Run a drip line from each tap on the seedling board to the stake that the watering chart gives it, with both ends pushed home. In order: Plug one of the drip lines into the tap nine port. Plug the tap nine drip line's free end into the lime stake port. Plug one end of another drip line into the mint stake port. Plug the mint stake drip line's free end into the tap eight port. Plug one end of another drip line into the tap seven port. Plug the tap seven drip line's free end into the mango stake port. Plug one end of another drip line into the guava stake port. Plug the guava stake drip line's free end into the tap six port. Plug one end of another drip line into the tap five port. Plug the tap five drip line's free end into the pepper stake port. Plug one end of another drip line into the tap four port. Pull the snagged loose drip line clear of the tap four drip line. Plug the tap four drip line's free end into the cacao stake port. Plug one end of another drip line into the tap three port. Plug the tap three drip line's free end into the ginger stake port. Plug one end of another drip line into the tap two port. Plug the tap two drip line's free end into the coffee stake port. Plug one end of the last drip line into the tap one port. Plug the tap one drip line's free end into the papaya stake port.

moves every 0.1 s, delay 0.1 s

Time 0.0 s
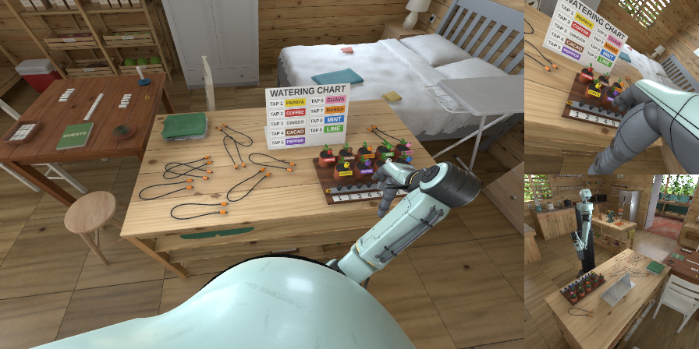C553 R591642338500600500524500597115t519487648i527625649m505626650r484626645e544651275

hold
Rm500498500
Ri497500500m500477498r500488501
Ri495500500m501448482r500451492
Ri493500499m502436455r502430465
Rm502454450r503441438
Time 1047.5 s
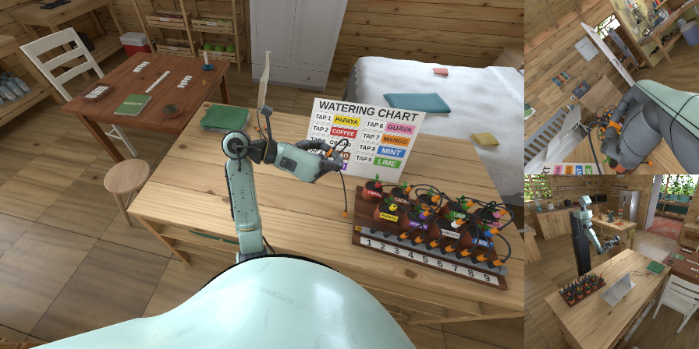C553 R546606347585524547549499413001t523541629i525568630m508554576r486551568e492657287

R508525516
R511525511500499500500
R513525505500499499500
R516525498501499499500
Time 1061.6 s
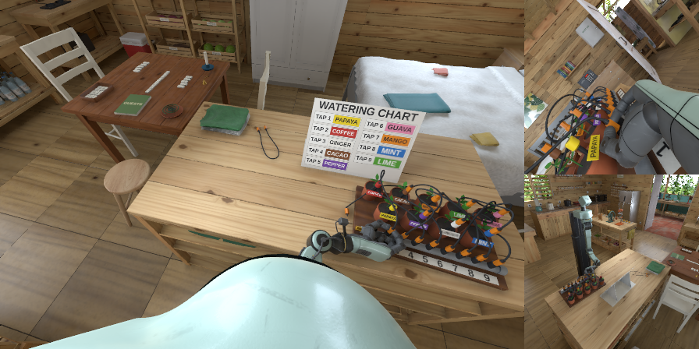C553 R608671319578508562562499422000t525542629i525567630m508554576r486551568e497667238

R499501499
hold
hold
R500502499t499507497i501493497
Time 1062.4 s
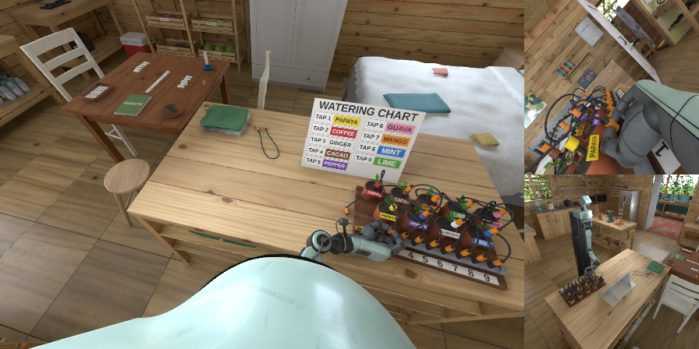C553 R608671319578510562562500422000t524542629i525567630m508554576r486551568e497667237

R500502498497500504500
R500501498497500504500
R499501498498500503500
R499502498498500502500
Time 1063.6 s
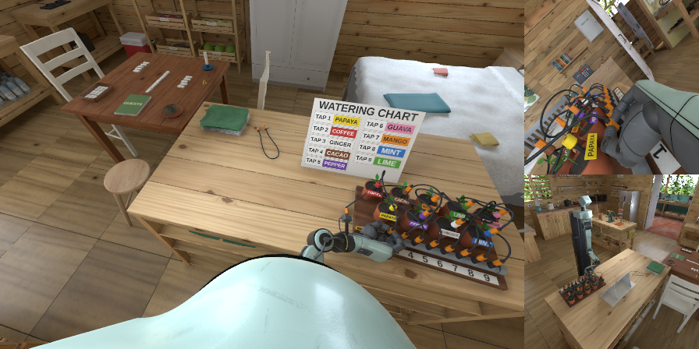C553 R608672319577519561562499422000t524543628i525567631m508554577r486551568e496667237

R500501499
hold
hold
hold
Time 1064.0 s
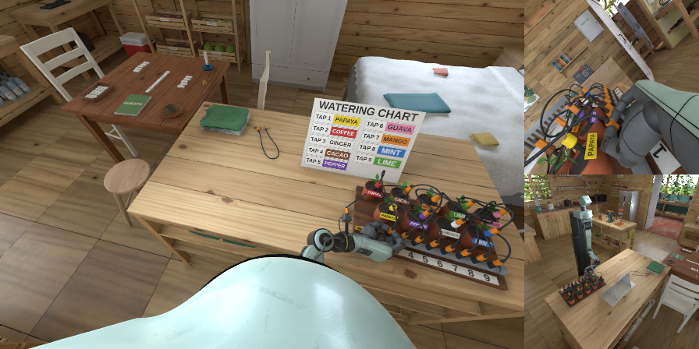C553 R608672319577519561562499422000t524543628i525567631m508554576r486551568e497667237

R500502499
R500503499
R500504499
hold
R500505499
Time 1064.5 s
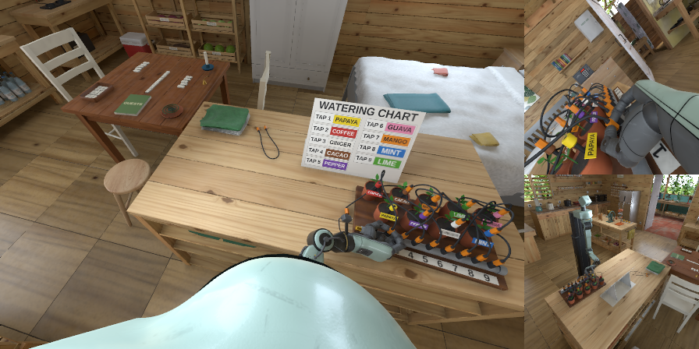C553 R608672319577518561562499422000t524543628i526567631m508554576r486551568e497667237

R500506499
R500506499
R500507499
R500508499
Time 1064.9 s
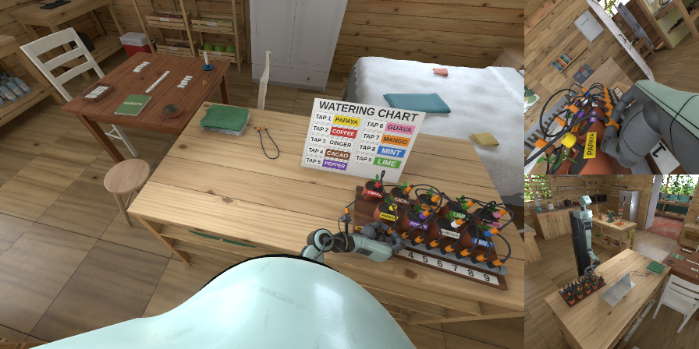C553 R608673319577518561562499422000t524543628i526567631m508554576r486551568e497667238

R500507499
R500506499
R500507499
hold
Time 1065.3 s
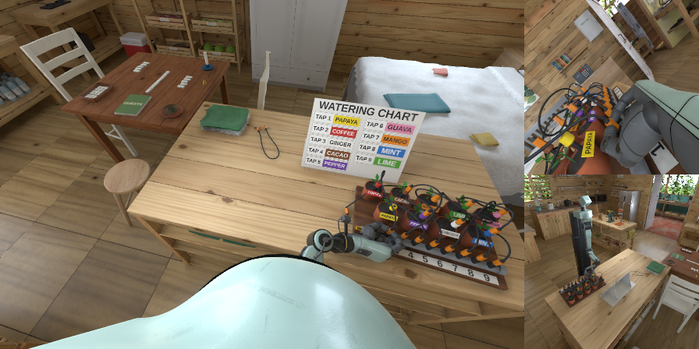C553 R608674319577518561562499422000t524543628i526567631m508554576r486551568e497667238

hold
hold
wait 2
R500505499t500510496i502489494
R500503499t499500500i500499500
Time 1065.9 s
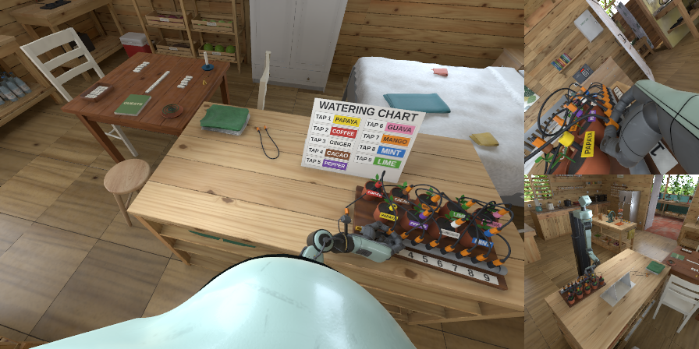C553 R608674319577518561562499422000t525543628i526567631m508554576r486551568e497667238

R500501499t500499500i499500500
R500500500i499500500
R500499500t500500499i500500499
Ri500501499
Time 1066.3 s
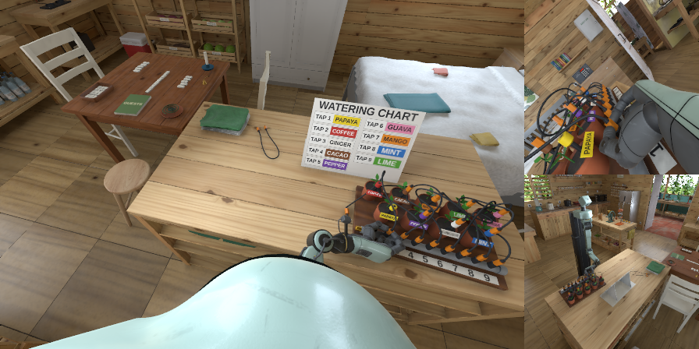C553 R608674319577519561562499422001t525541629i526568632m508554576r486551568e496667237

Rt499496500i499505499m500500501r500500501
Rt498491501i498511499m500499506r500498506
R499499499t497489501m500498509r500499506
R498498498t498495500i499505500m500498509r500499507
R496495497i499500500m500500507r500499506
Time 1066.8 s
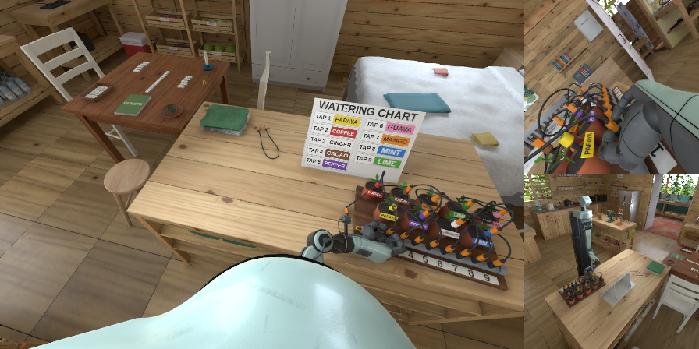C553 R607673319577519561562499422014t523533629i524578630m508553581r486550572e496667237

R494493496m500501505r500499505
R493491495t500502500r500499503
R492490493t500503500
R490488492r500500501
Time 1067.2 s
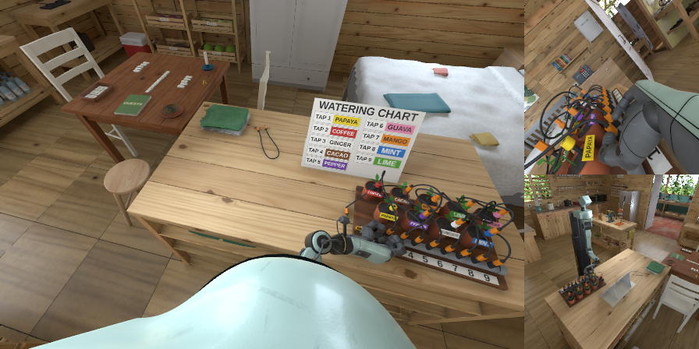C553 R605670317577519561562499422014t522532629i523578630m508553589r487549579e495667234

R490487492
R492488493
R493490494
R495493496
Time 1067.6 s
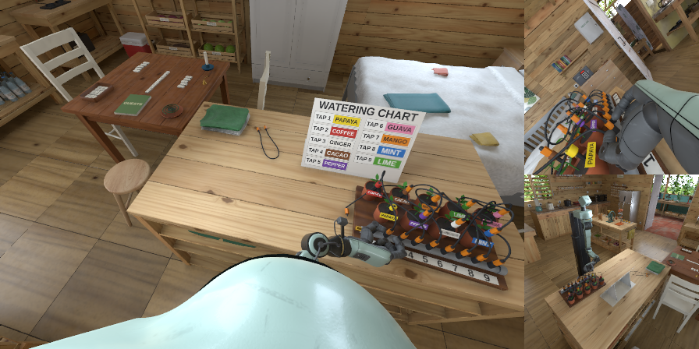C553 R601665313577519561562499422012t522534629i523578630m508553589r486549580e492666230

R497496498
R499498500
hold
R500500500
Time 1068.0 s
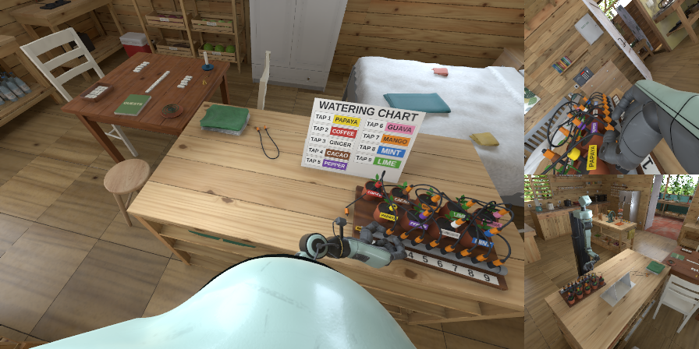C553 R599663312577519561562499422012t522534629i523578630m508553589r486549580e492666229

hold
R500499500
R497496502498500501500
R494492503495499502500
R491487506493498503500
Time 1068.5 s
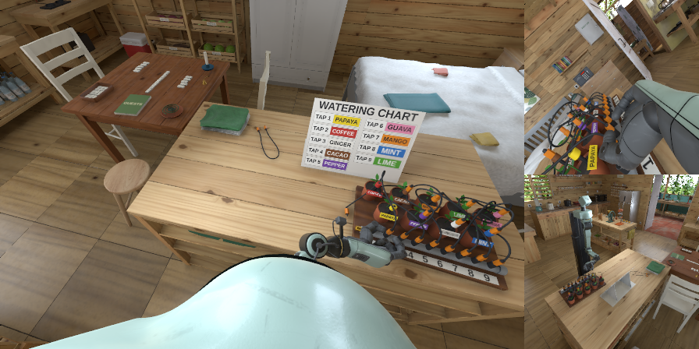C553 R599662313577520561562499422012t522534629i523578630m508553589r486549580e492666229

R489484508491498503500
R487485512488497504500
R485488515486496506500
R485493517486495507500
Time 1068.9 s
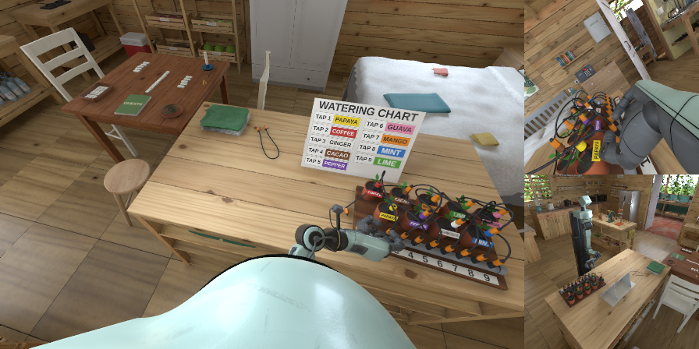C553 R594656316573533560565491425012t522534629i523578630m508553589r486549580e494667231

R485497518486495506500
R486500519486494506500
R488501520486494507500
R489502519486494507500
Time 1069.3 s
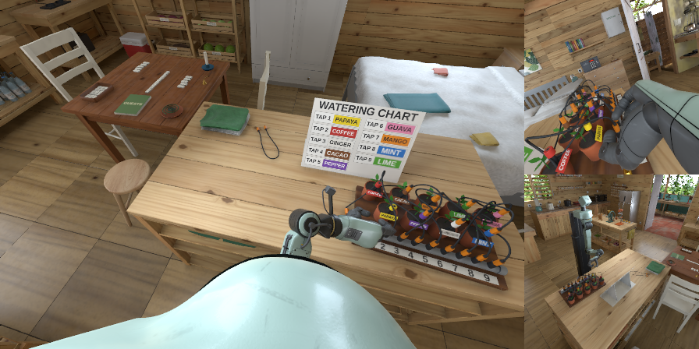C553 R587655324565552556572482433012t522534629i523578630m508553589r486549580e498667238

R489503518487494507500
R490505517487494507500
R492507515486494507500
R495508513486494507500
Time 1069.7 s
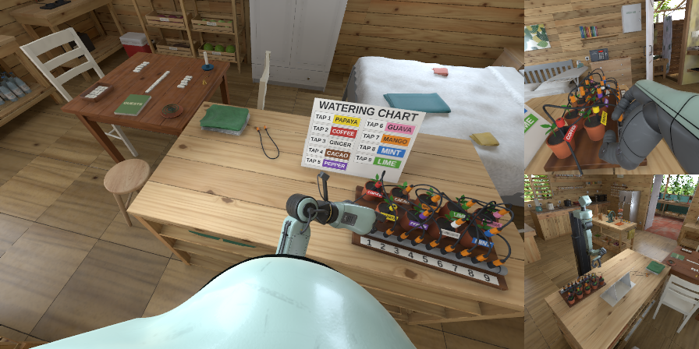C553 R581657332554569548579477444012t522535629i523578630m508553589r486549580e501667247

R497509512486495508500
R498512511486495508500
R499513509486495507500
R500513508486496507500
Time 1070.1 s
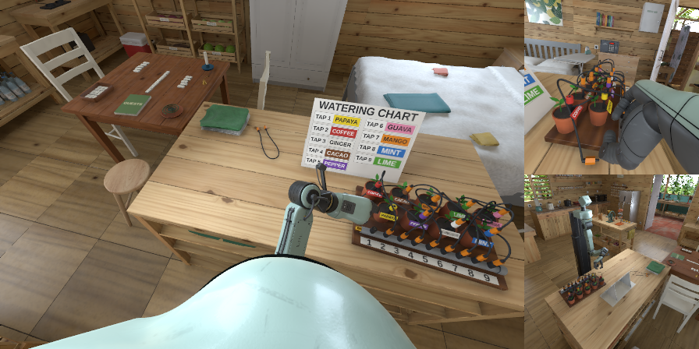C553 R579662337542584535586476456012t522535629i523578630m508553589r486549580e504666256

R500513508487496508500
R501513508487496508500
R501513509486496508500
R501513508486495508500
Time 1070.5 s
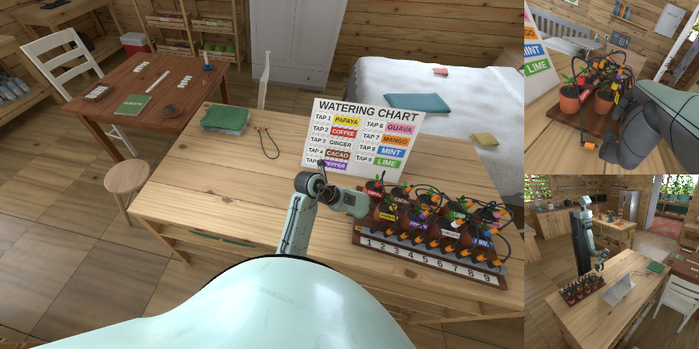C553 R579669340530594519592478466012t522534629i523578630m508553589r486549580e508665265

R501512507487495508500
R502512507487496508500
R504511507487497509500
R504512506487497509500
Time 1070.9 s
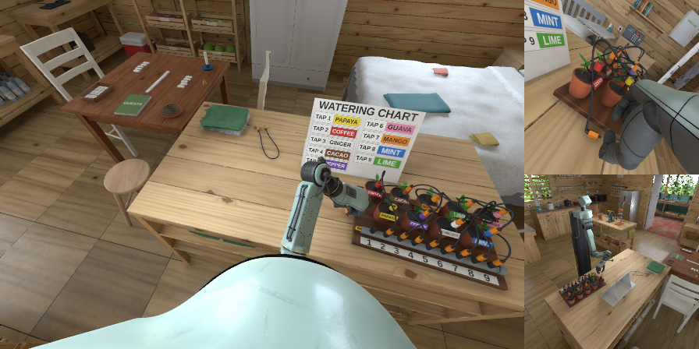C553 R579675342517599500596483477012t522535629i523578630m508553589r486549580e511662274

R504512505487496509500
R503510504489497508500
R502508503491498506500
R501505503494498505500
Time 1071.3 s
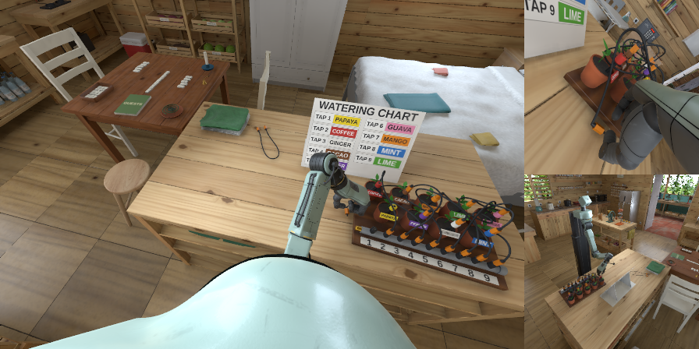C553 R580680344504598481598493484012t522535629i523578630m508553589r486549580e516658282

R501503502496498504500
R501502501
R500501500499500500500
hold
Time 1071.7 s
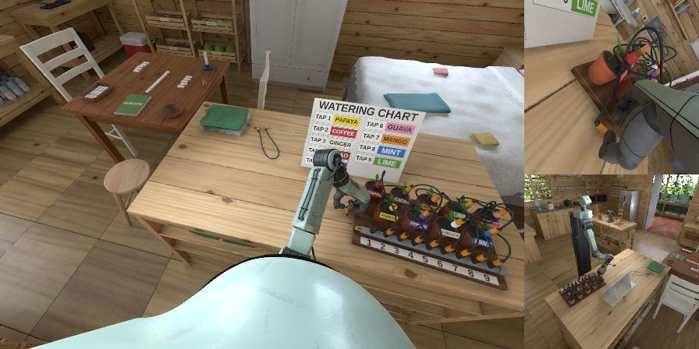C553 R581682344499597474599497487012t522535629i523578630m508553589r486549580e518656285

hold
R501504501503500500500
R501508502504500499500
R500509501503500499500
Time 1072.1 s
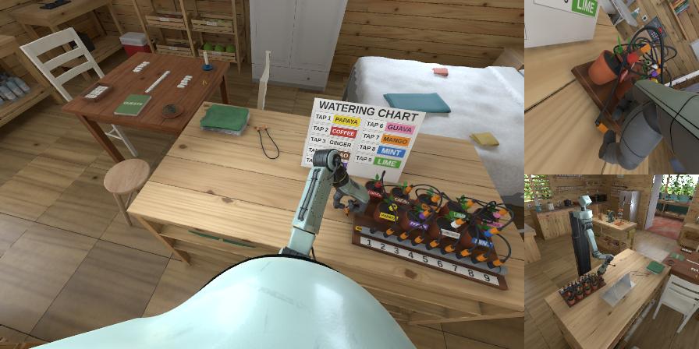C553 R581682345499597475599497487012t522535629i523578630m508553589r486549580e518656285

R500508501
R499506501
R498504500
R497503500
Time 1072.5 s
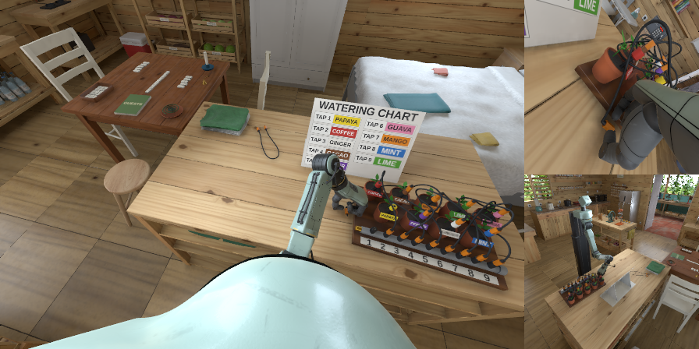C553 R581686345500598478599497486012t522535629i523578630m508553589r486549580e517657283

R496503500
R494504500
R493505501
R493505501
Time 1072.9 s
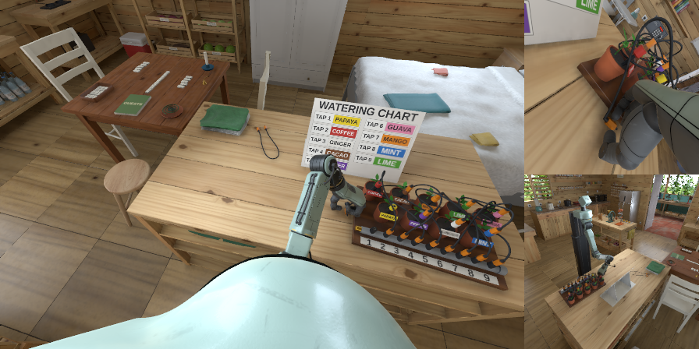C553 R579687346501598478599496486012t522534629i523579630m508553589r486549580e516658283

R492506500
R494505500i500498500
R496502501
R497500501
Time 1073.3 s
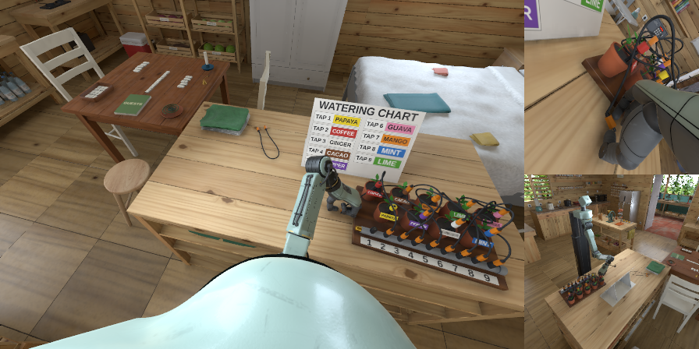C553 R576689346501597478599496487012t522535629i523578630m508553589r486549580e515658282

R498500501
R499500501i500501500
hold
hold
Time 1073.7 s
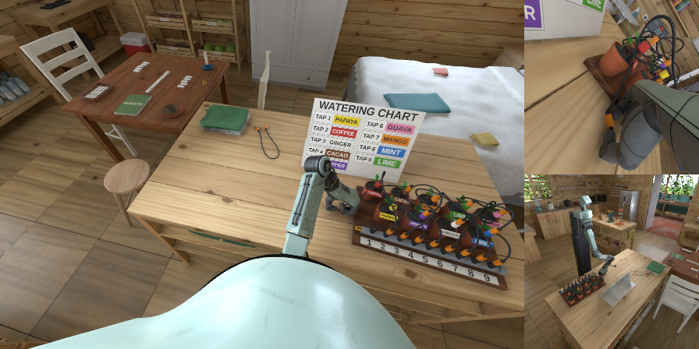C553 R575689346500598478599497486011t522535629i523578630m508553589r486549580e515658282

hold
R499500500
hold
R499501500
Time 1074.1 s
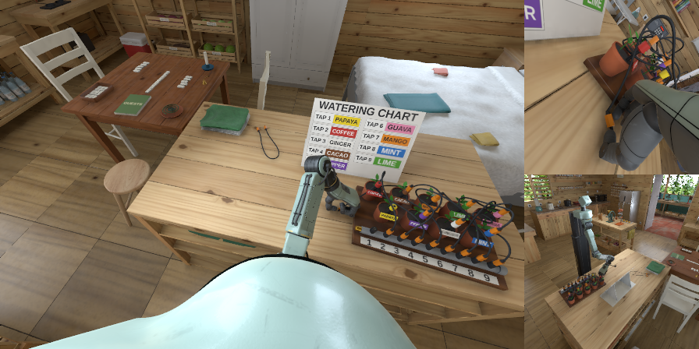C553 R575689346500598478599497486012t522535629i523579630m508553589r486549580e515658282

hold
R500502500
hold
R500501500
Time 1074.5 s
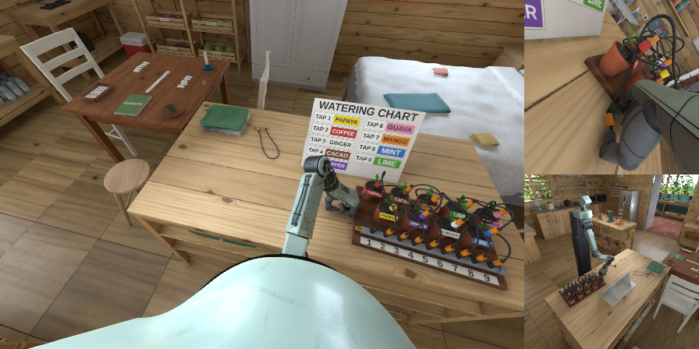C553 R575689346500598478599497487012t522535629i523579630m508553589r486549580e514658282

R500501500
Ri500499500
hold
hold
hold
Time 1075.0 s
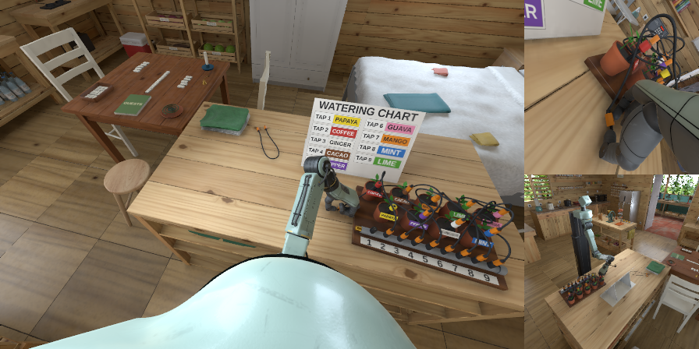C553 R575690346500598478599497486011t522535628i523578630m508553589r486549580e514658282

R499500501
R499500502i500500501
R499500503
R499500503
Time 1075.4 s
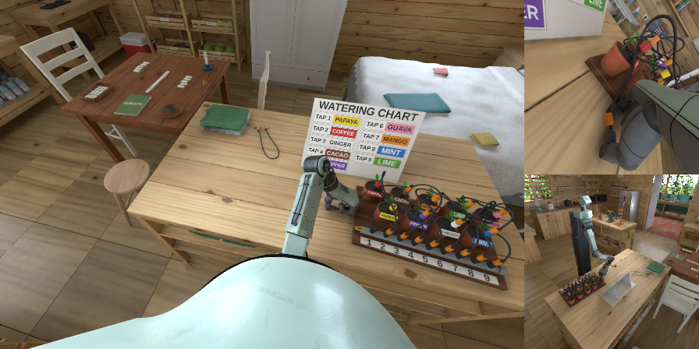C553 R575689347500598478599497486011t522535629i523578631m508553589r486549580e514658283

R499500504
R498500504
R498501504
R499501504
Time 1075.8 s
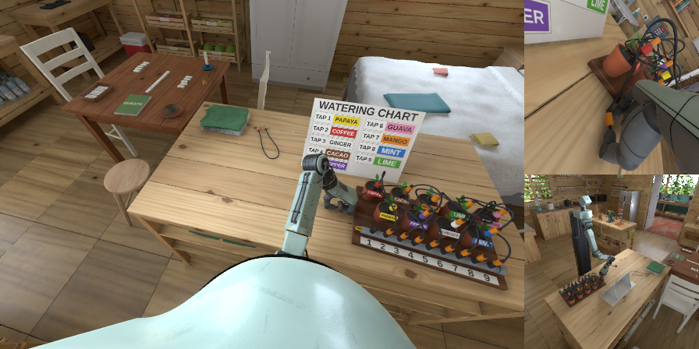C553 R574689348500598478599497486011t522535629i523578631m508553589r486549580e514658284

hold
hold
R500500501i500500499
hold
hold
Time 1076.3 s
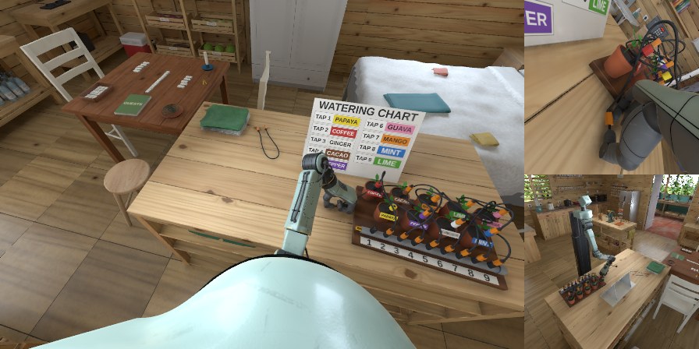C553 R574689349500598478599497486011t522535629i523578631m508553589r486549580e515657285

R500500500
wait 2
R500501500i500500501
Re500495499
Re500491498
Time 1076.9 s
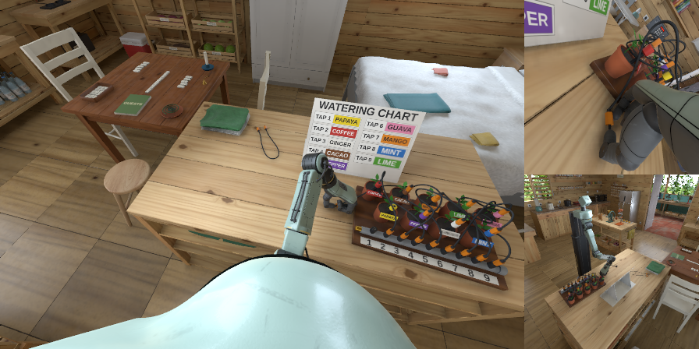C553 R574690349500598478599497487011t522535628i523578630m508553589r486549580e515657285

Re499489497
Re499487497
Re499485497
Re499483497
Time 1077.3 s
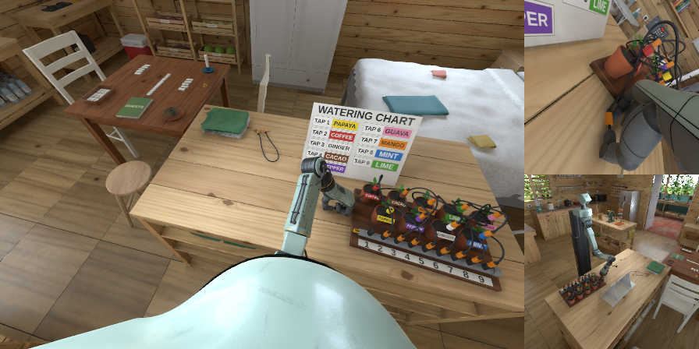C553 R574696349500597478599497486011t522535629i523578631m508553589r486549580e514659284

Re499482497
Re499481497
Re499481497
Re500482498
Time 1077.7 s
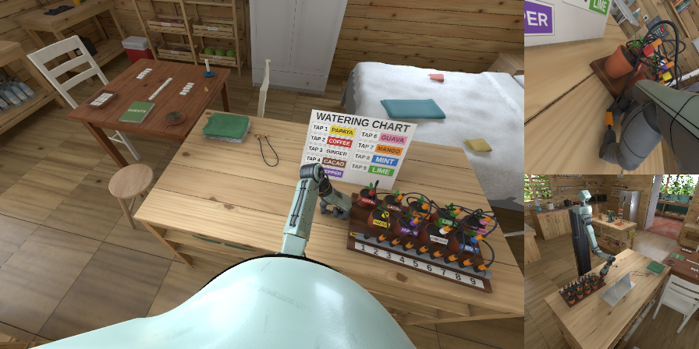C553 R574705349500597478599497486011t522535629i523578630m508553589r486549580e514659283

Re500483499
Re500485499
R500500500e500488499
Ri499501500e500490499
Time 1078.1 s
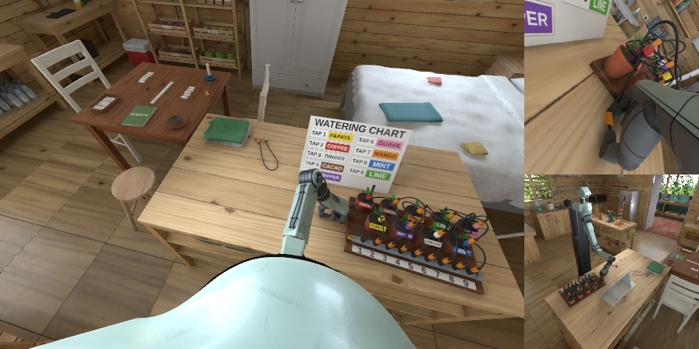C553 R574712350500597478599497486011t522535629i523578630m508553589r486549580e514659282

hold
hold
hold
hold
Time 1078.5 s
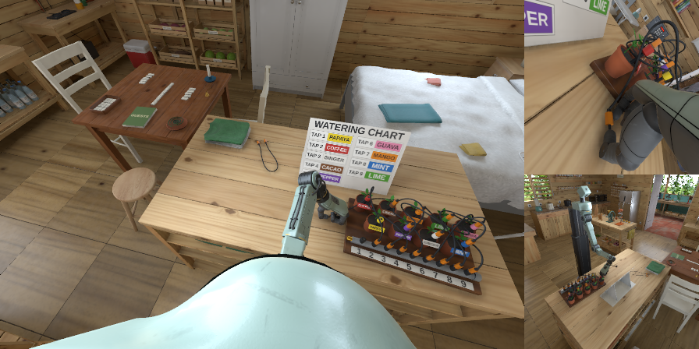C553 R574714349500598478599497487011t522535628i523578630m508553589r486549580e514659282

R500498500500501500500
R500496500500502500500
R500495500500504500500
R500495501500506500500
